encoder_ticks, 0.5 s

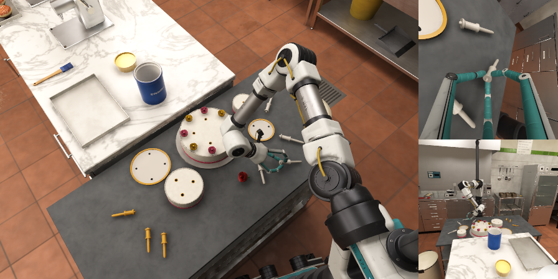R joints 50 104 -105 109 -89 80 71, -29 -490 36, -70 10 -70, -22 91 36, 13, tips 0 -12 199, 11 7 197, -12 6 200. Torso joints 441. Base. Camera 398 22 1258, -12 -50 -86, -96 28 -3
2619,3235,854,3293,1037,2961,2855,13,0,-12,199,11,7,197,-12,6,200,441,0,0,2048

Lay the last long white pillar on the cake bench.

2613,3209,844,3271,1038,2936,2857,0,0,-5,196,3,2,196,1,2,195,441,0,0,2048
